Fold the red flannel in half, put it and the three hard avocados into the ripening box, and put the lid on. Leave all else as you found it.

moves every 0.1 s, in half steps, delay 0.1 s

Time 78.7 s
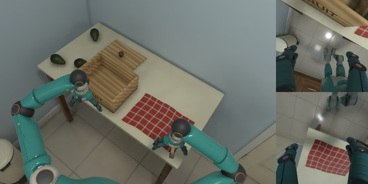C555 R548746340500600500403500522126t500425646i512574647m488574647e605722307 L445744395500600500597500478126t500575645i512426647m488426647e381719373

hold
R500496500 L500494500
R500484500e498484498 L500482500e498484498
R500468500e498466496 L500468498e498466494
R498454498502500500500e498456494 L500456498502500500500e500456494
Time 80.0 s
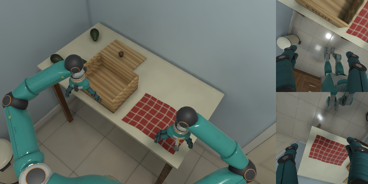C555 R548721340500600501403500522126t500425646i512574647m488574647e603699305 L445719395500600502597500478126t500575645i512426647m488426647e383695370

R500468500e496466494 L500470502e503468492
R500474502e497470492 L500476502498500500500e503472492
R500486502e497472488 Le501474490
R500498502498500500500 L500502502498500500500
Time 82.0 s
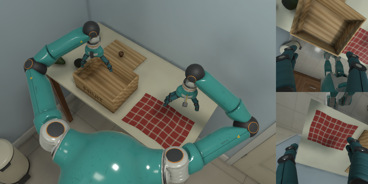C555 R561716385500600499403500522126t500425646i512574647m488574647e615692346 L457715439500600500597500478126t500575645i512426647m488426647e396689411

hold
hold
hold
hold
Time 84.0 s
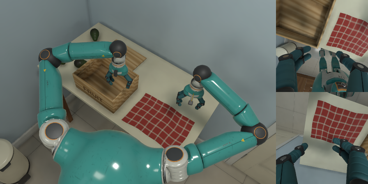C555 R573728391500600500406500534062t500455646i512534647m488534647e619689336 L490721412500600500594500465063t500545646i512465647m488465647e417679415

R521528510500508500500t500510500 L568522445500508500500t500491500i500504500m500504500e566498505
R517530509500508500500t500501499i500497499m500497499 L566522445500508500500t500500499i500502500m500502500
R517532507500508500500t500509498i500490498m500490498 L564522445500510498500t500494499i500508499m500508499
R517534507500508500500t500502500i500499500m500499500 L564528445498510498500t500496500i500501500m500501500
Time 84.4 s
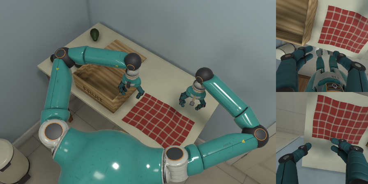C555 R577735393500600499408500540051t500463645i512530646m488530646e620690334 L505726400500600500591500458054t500539645i512468647m488468647e433679416

R515532507502510500500t500510499i500495499m500495499 L566532445500508500500t500495500
R514532507502510500500t500502501i500504501m500504501 L568536445500508500500t500499500i500499500m500499500
R514534505500508500500 L568536447500508498500t500497500i500499500m500499500
R514534505500508500500 L566538447500508498500
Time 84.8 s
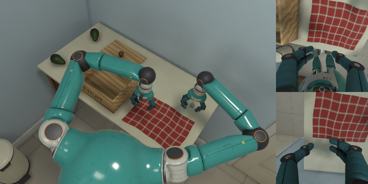C555 R581742395500600500411500546044t500469645i512529646m488529646e620692332 L520734388500600500588500453048t500534645i512470647m488470647e450682413

R512534503500508500500 L564538447500508500500
R512534503500508500500 L560540446500506500500t500499500
R512534503500508500500 L558544448500506498500
R510534503500508500500 L556546450500508498500
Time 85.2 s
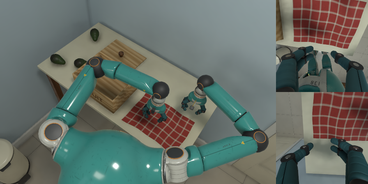C555 R583750396500600499414500552046t500468646i512531647m488531647e621695332 L533743376499600500586501448046t500532646i512469647m488469647e466686408

R508534501502506500500 L554544454500508498500
R506534500502506500500 L549542458498506500500
R506532500500506498500 L545542463500506500500
R504530500500506500500 L541542465500506498500
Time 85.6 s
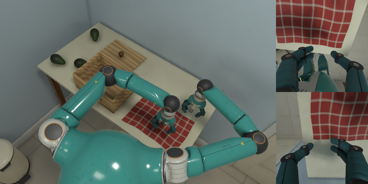C555 R585757396500600500417500556046t500468646i512531647m488531647e621697331 L545753367499600500583501444046t500532646i512469647m488469647e478691401

R504528500500506500500 L541540465500506498500
R504524500500506500500 L536536469
R504524500500504500500 L534532473500504498500
R504520500500504500500 L530530478500504498500
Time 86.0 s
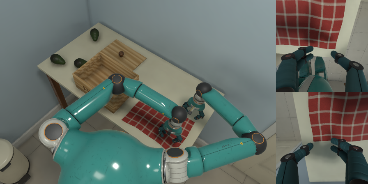C555 R586763396500600500419500559046t500468646i512531647m488531647e621699331 L553761360500600500581500441046t500532646i512469647m488469647e487696394

R502516500500504500500 L523526482
L515516489500502500500
R500502500
L500500500
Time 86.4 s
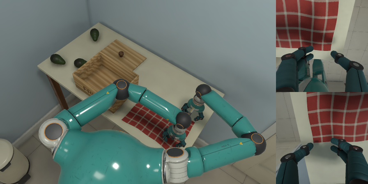C555 R586765396500600500420500560046t500468646i512531647m488531647e622700331 L557765358500600500580500439046t500532646i512469647m488469647e490698390

hold
R500500500
R500504500 L500504500
R500510500 L500510500
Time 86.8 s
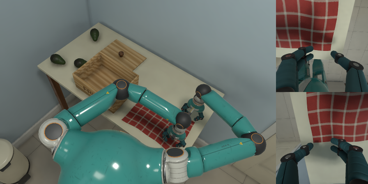C555 R586765396500600500420500560046t500468646i512531647m488531647e622700331 L556765358500600500580500439046t500532646i512469647m488469647e490698390

R498518500 L500516500
R498524500 L500522500
R498528498 L500530500
R500532498 L498534500
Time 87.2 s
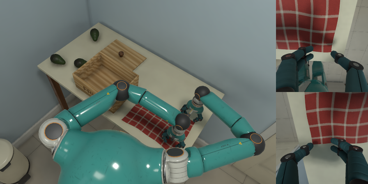C555 R586770396500600499420500560046t500468646i512531647m488531647e621702331 L556770358500600500580500439046t500532646i512469647m488469647e490701390

R500534500 L498534498
R498534500 L498532500
R500530500 L500530502
R500524500 L500528502
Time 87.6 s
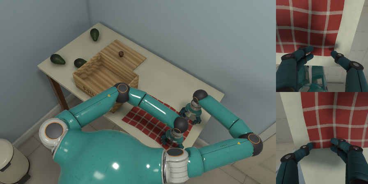C555 R585777396500600499420500560046t500468646i512531647m488531647e621706332 L556777358500600500580500439046t500532646i512469647m488469647e490705390

R500518500 L500520500
R500512500 L500512500
hold
L500502500
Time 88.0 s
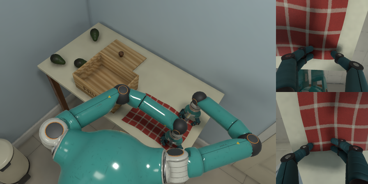C555 R585780396500600500420500560046t500468646i512531647m488531647e621707332 L556780358500600500580500439046t500532646i512469647m488469647e490707389

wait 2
Rt500505500i500495500m500495500 Lt500495500i500505500m500505500
hold
Rt500505500i500495500 Lt500495500i500505500m500505500
Rt500506500i500495500m500495500 Lt500495500i500506500m500505500
Rt500506500i500495500m500495500 Lt500495500i500506500m500505500
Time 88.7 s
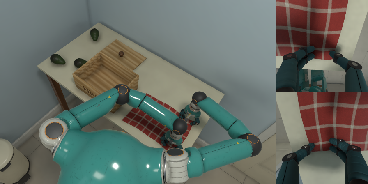C555 R585780396500600500420500560038t500472646i512527647m488527647e621707332 L556780358500600500580500439038t500528646i512473647m488473647e490707389

Rt500506500i500495500m500495500 Lt500494500i500506500m500506500
Rt500506500i500494500m500495500 Lt500494500i500506500m500506500
Rt500506500i500494500m500495500 Lt500494500i500506500m500506500
Rt500507500i500494500m500494500 Lt500494499i500506499m500506499
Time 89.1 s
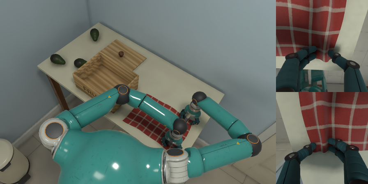C555 R586780396500600500420500560028t500477646i512522647m488523647e621707332 L556780358500600500580500439028t500524646i512479647m488478647e490707389

Rt500507499i500494499 Lt500493499i500507499m500506499
Rt500505499i500494500m500494500 Lt500493499i500506499m500506499
Rt500501499i500494500m500494500 Li500505500m500505500
Ri500495500m500494500 Lt500495500i500505500m500504500
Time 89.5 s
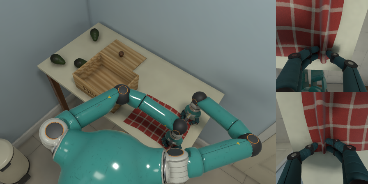C555 R585780396500600500420500560019t500481646i512516647m488518647e621707332 L556780358500600500580500439016t500518646i512485646m488485646e490707389

R500504500i500494500m500494500 Lt500495500i500504500m500504500
Ri500494499m500493499 Lt500495500i500505500m500505500
Ri500494500m500498499 Lt500499499i500505500
Ri500494500m500498499 Li500505500m500504500
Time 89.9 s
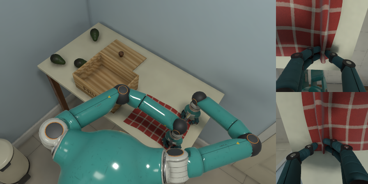C555 R585780396500600500420500560015t500480646i512509647m488515647e621707332 L556780357500600500580500439009t500516646i512490647m488489646e490707390

Ri500495500 Li500505500m500505500
Ri500494500 Li500505500
Ri500493499 Li500506500m500505500
Rt500502499i500496498m500498499 Li500506499m500505500
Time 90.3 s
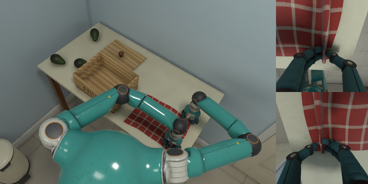C555 R585780396500600500420500560014t500480646i512507648m488515647e621707332 L556780358500600500580500440006t500517645i512494647m488493647e490707390

Rt500508497i500493496m500494498 Li500504499m500505500
Rt500515495i500489494m500489496 Lm500503500
Rt500520491i500485492m500484493 Lt500495499i500505498m500504498
Rt500516493 Lt500488495i500510495m500509495
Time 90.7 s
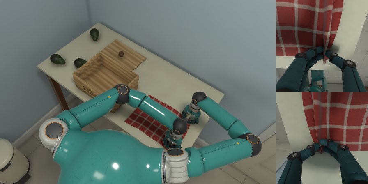C555 R585780396500600500420500560000t500490643i512501645m488506643e621707332 L556780358500600500580500439002t500516645i512497647m488496647e490707390

Rt500514494i500487494m500491497 Lt500481491i500515492m500515492
Lt500481491i500515492m500514492
Ri500486494 Lm500513493
Rt500514493m500492496 Lt500483492
Rt500515493i500485493m500491496
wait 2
R500492500i500485492 L498490498
